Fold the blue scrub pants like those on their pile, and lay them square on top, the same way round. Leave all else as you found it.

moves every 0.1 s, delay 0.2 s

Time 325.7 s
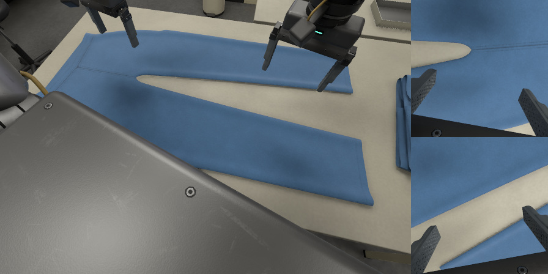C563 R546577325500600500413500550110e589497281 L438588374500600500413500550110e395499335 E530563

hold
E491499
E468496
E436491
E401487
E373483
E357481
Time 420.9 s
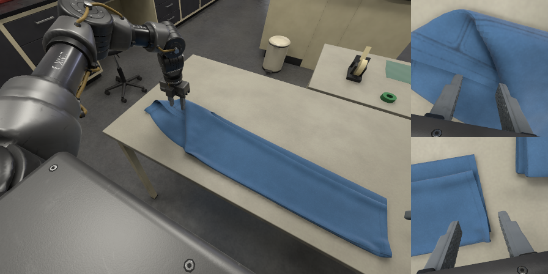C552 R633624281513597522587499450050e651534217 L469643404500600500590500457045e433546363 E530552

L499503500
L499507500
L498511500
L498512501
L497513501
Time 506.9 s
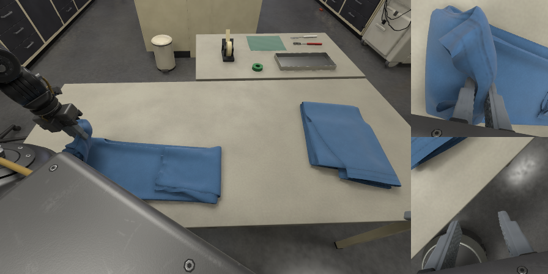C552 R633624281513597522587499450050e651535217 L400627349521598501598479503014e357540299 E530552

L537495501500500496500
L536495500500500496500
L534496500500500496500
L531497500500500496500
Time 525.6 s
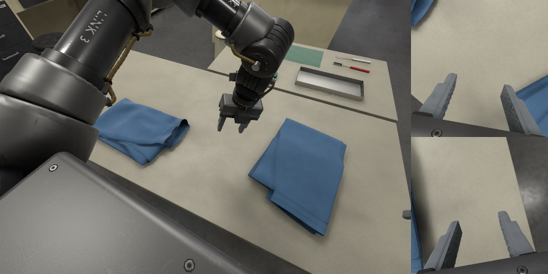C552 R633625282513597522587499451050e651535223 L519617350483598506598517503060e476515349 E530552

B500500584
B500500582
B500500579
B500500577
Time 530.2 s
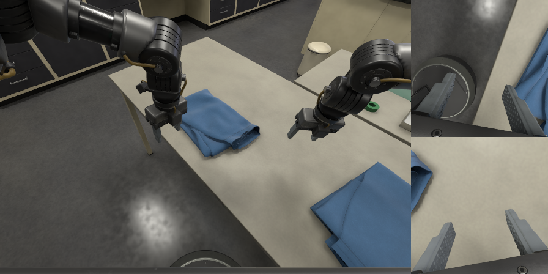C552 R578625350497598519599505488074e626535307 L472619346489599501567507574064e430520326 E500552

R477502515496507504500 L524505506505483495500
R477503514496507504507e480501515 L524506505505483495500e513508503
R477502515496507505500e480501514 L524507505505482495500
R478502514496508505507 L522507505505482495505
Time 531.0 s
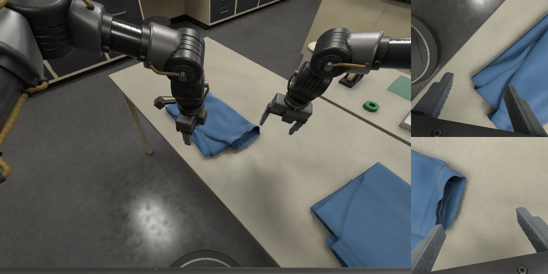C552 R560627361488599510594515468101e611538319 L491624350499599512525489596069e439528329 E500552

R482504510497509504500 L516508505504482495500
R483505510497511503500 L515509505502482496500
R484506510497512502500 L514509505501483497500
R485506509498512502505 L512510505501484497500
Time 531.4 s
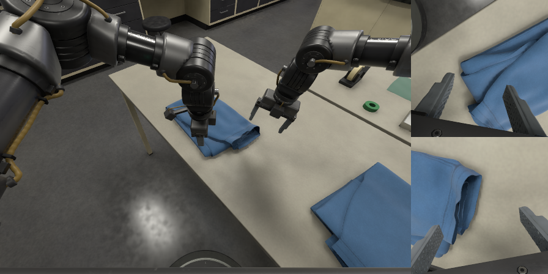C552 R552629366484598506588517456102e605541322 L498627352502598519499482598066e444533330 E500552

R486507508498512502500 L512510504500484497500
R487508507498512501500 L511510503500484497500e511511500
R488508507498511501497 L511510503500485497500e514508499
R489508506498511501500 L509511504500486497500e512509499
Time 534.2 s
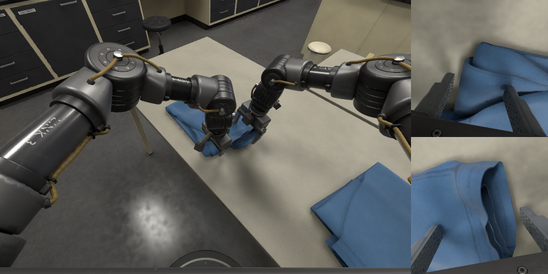C552 R539651374481598505559516421104e590559328 L509652356501598520443484580066e457556329 E500552

hold
R500500500
hold
L500500500
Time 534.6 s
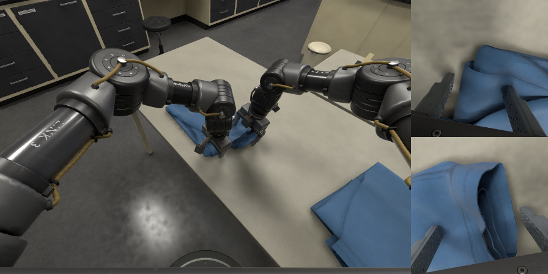C552 R539653373481598505559516421104e590560328 L509654356501598520443484580066e457557329 E500552

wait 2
R500501500 L500501500
R500502500 L500502499
R500503500 L500503499
R500503500 L500503500
R500504500 L500503501
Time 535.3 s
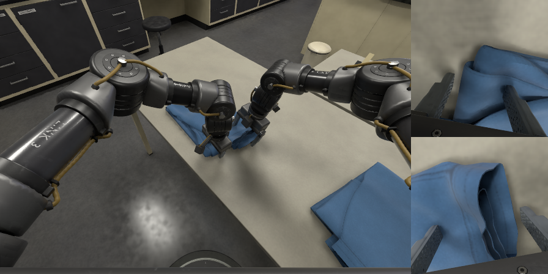C552 R539654374481598505559516421104e590561328 L509655356501598520443484580066e457558329 E500552

R500504500 L500503500
R500504500
hold
hold
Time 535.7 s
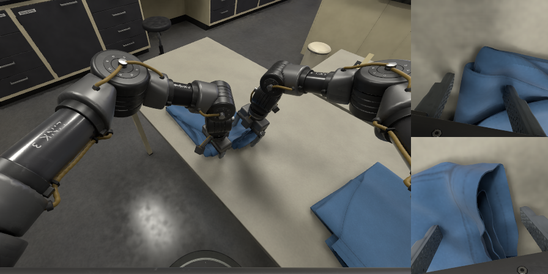C552 R539654374481598505559516421104e589561328 L509655357501598520443484580065e457558329 E500552

R500503500
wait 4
R500503500500500501493 L500503501501499500496
R499503501501500501500 L499503502501499501500
R498503503 L499503502501500501493
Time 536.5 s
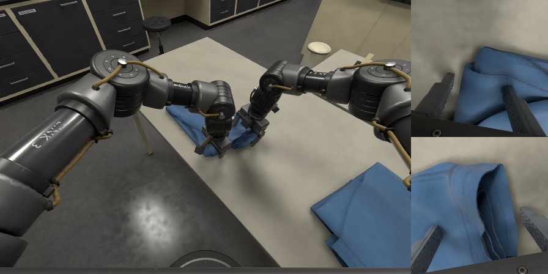C552 R539654374481598505559516421104e589561328 L509655357501598520442484580065e457558329 E500552

R497503504501500501493 L498503503
R496503505501500502500 L498502504502500501492
R497503504502500502493 L497502504
R496503505 L498502503502500501495
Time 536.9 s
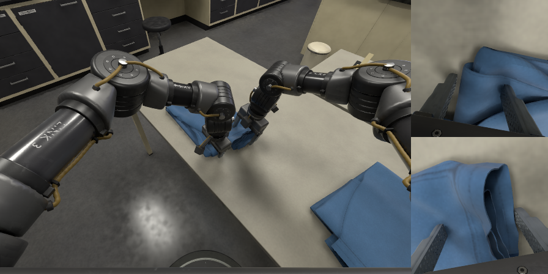C552 R538654375480598506559517421091e589562328 L509655357500598521443483580051e457558329 E500552

R498503504502500501493
R497503505 L498503503501500501494
R497502504502500502493 L498503504501500502500
R496503505 L498502504501500502495
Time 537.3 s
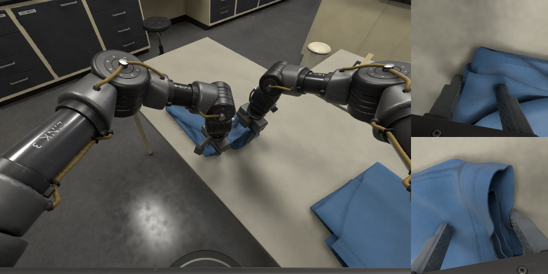C552 R537654376479598508559519421077e589562329 L508655358499597523443481580040e457558329 E500552

R498503504502500502493 L497503504502500501500
R497503505 L498502503502500501495
R497502505502500501493 L497503504
R496503506 L498503504501500501494
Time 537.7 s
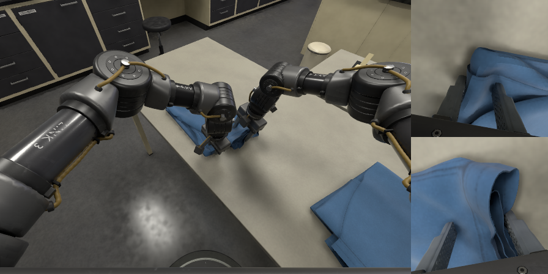C552 R536654377477597509558521422064e589563328 L508655359498597524443479580031e458558329 E500552

R497502505502500502493 L497503504501500501500
R496502506 L498502503501500501494
R498502505502500502493 L497503503501500501500
R497502506 L498503503501500501494
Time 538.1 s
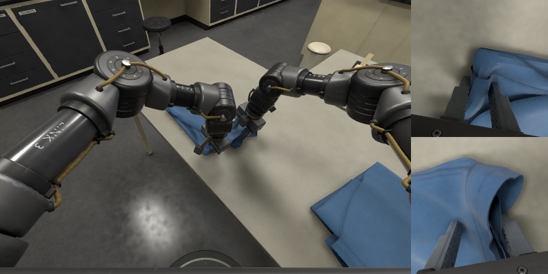C552 R535655378476596511558523422051e589563328 L507655360496597526443477579021e459558329 E500552

R497502504502500501493 L498503503501500501500
R496502505502500501500 L498503503501500501494
R497502504501500501493 L498502502501500501500
R497502505501500502500 L498503502501500501494
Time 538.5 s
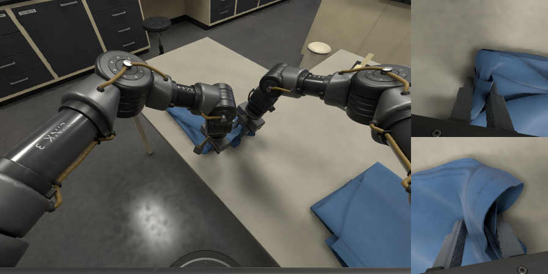C552 R534655379475596513558525422037e589564328 L507655360495596527444475579015e459558329 E500552

R498502504501500501493 L498503502
R498503504502500501500 L497503502500500501500
R498503503501500501493 L497503503500500501500
R498503503 L498503503501500501495
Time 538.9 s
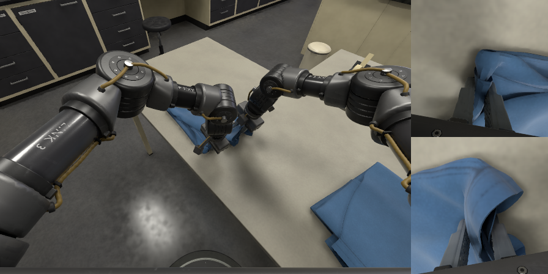C552 R533655381473595515557528423025e589564328 L506655361494596529444473578013e459558329 E500552

R499504501500500499493
R500504501500500499500
R501504500500500499493
hold
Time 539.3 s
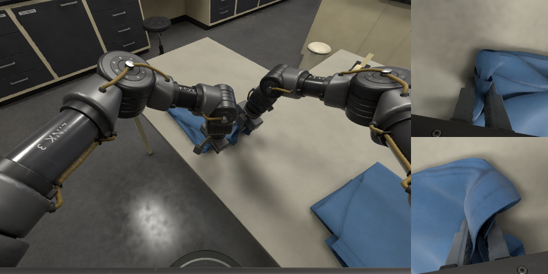C552 R532655382472595516557530424017e589565328 L506655361493595530444472578013e460558329 E500552

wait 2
R501504500499500499494
R501504500499500499504
R501505500499500499504
hold
R501502500 L499501501
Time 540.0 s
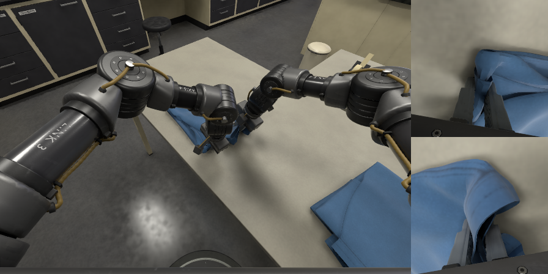C552 R532654382472595516557530424014e589564328 L506655361493595530444472578013e460558329 E500552

R501497500500500500500 L499496500500500501500
R501491500501500500500 L499490500501500501500
R501486500502500501504 L499484500502500502500
R501480500502500501500 L499480500502500502500
R501477500502500502504 L500477500502500502500
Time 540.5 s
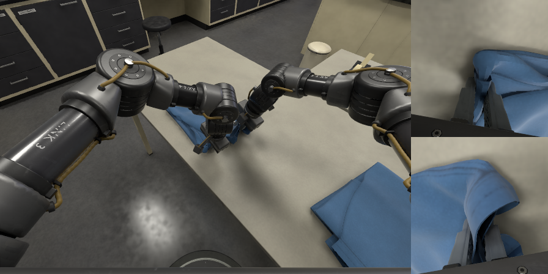C552 R532652381471594517557531424012e592563327 L505653361492595531445470578012e460555328 E500552

R500475500503500502500 L500476500503500502500
R501475499503500502500 L500475500503500502500
R501473499503500502500 L500475499503500502500
R501473499503500502500 L500474499503500502500
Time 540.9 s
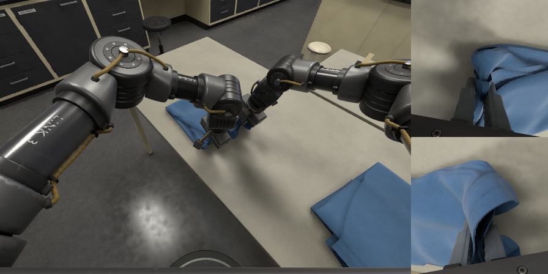C552 R533643381469593520556535425012e597558326 L505644361490593534446466577012e460549328 E500552

R501473499503500502500 L500473499504499503500e507477496
R501473500503500502500 L501473500503499503500e509471494
R501474500503500502500 L500474499503500503500e510470493
R500474500503500502500 L500475499503500502500
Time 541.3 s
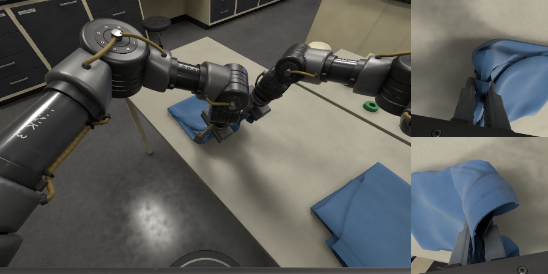C552 R533633381467591524555539426012e601553324 L505633361487591539446461575012e463540327 E500552

R500476500502500502500 L499477499503500502500
R500478500502500502500 L499478499502500502500e506477493
R500481500502500501500 L500481499502500502500e507477492
R500483499502500501500 L500483499502500502500e507482493
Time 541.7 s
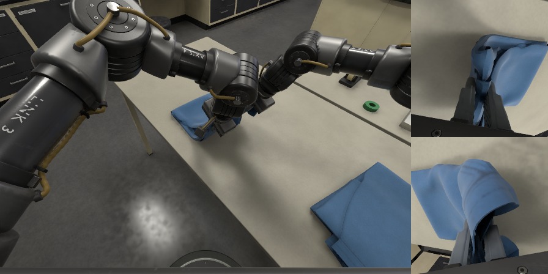C552 R533624381465590527554543427012e603549323 L505625361485590542447457573012e464534325 E500552

R501486500502500501500 L500488499e503490496
R500493500 L500493500
hold
hold
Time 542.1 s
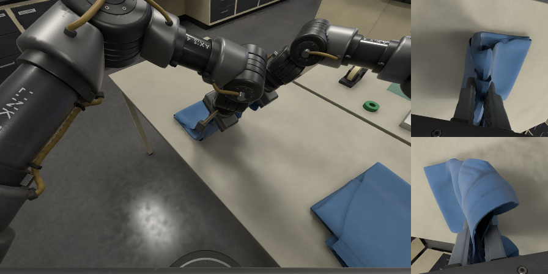C552 R533617381463588529553546428012e606546322 L505618361483588544449454572012e466526323 E500552

hold
hold
L499499499
hold
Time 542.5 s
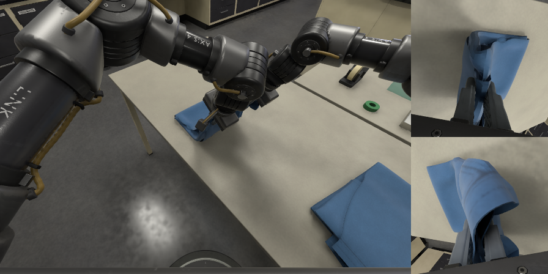C552 R533617381463588529553546428012e606546322 L506618361483588544448454572012e467526323 E500552

hold
hold
hold
hold
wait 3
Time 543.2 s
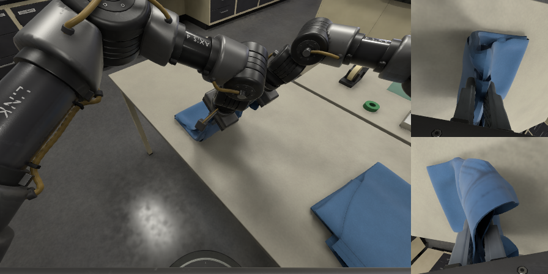C552 R533617381463588529553546428012e606546322 L505617361483588544448454572012e466526323 E500552

R500494500 L500494499501500500500
R500488500501500501500 L500489499
R500482500e502487498 L500484499501500501500
R500481499 L500482499e503483493
R500479499501500501500 L500480499501500501500e505477490
R500478499 L500478499e503479491
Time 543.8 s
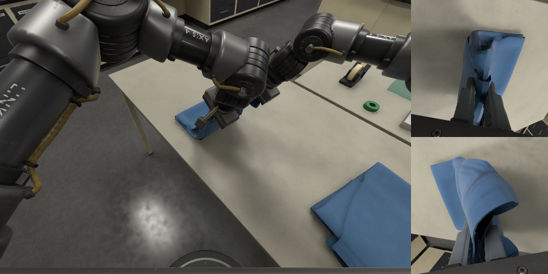C552 R533612381462588530553546429012e606542322 L506613361482588545449453572012e467522321 E500552

R500476500502500501500 L500476499501500501500e500481492
R500475500 L500476499e498483493
R500473500502500501500 L499475499502499501500e501478489
R500472500 L500473499e503475486
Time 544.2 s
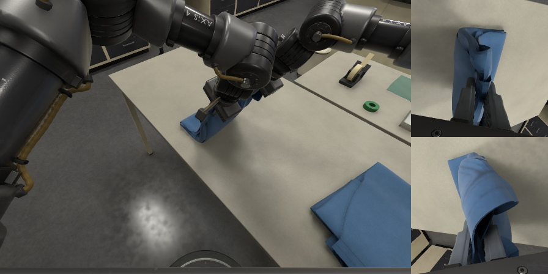C552 R533604381462587531552548429012e607537321 L506605360481587546449452571012e467514318 E500552

R500471499 L501472499e503476486
R501471500502501501500 L501472499501500501500
R500471500 L500472500
R500472500502500501500 L500472500502500501500
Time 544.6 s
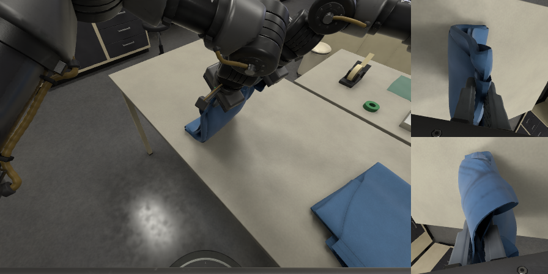C552 R533593381461586532551549430012e607531319 L506594361480586547449450570012e468505313 E500552

R500471500501500501500 L500472500
R500472500501500501500 L501473499502500501500e502481485
R500473500501500501500 L500474499e504478481
R500474500502500501500 L500474499501500501500e503480482
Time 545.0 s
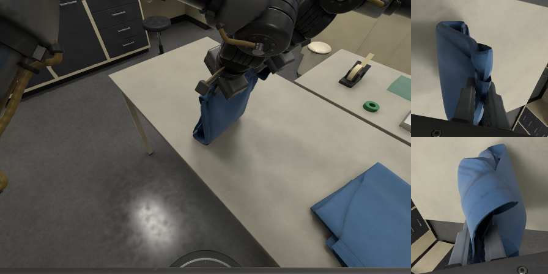C552 R533582381460585534550551430012e607526318 L506583360480585549450448569012e468498308 E500552

R500475500 L500475499501500501500
R500476500502500501500 L500477500
R500479500 L499479500501500501500
R501480500501500501500 L499480500e497494496
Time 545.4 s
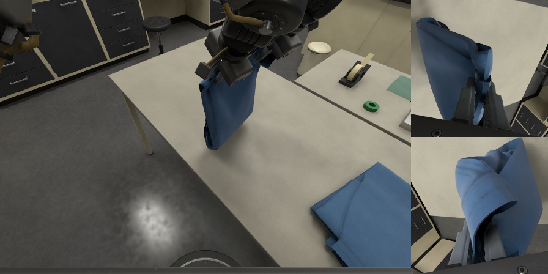C552 R533572381460584535550553431012e607521316 L506573360479584550450447568012e469492303 E500552

R501482500501500501500 L500482499e497496498
R501485499 L500486499501500500500e497498499
R500491499 L499492499e499499499
hold
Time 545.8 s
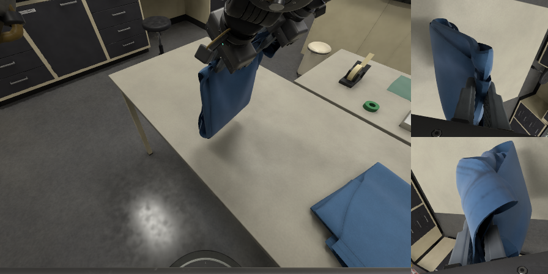C552 R534565381459584536549554432012e607517315 L506566360478583551451446568012e468490302 E500552

L500499499
hold
R500499500501500501500
hold
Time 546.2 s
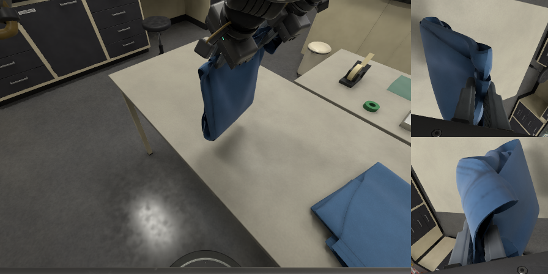C552 R534563381459584536549554432012e606517315 L506564360478583551451445568012e468490301 E500552

hold
hold
hold
hold
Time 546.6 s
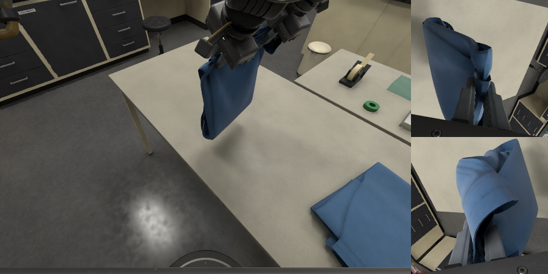C552 R533563381458583537549555432012e607517315 L506564360478583551451445568012e468490301 E500552

hold
hold
L499499499
hold
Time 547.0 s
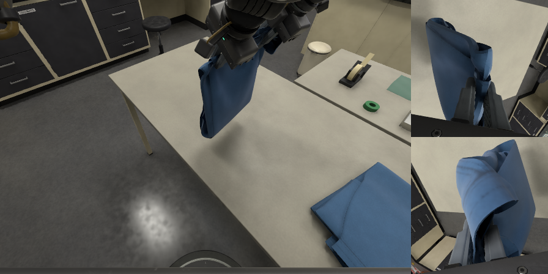C552 R533564381458583537549555432012e607517315 L506564360478583551451445568012e468490301 E500552

hold
hold
hold
hold
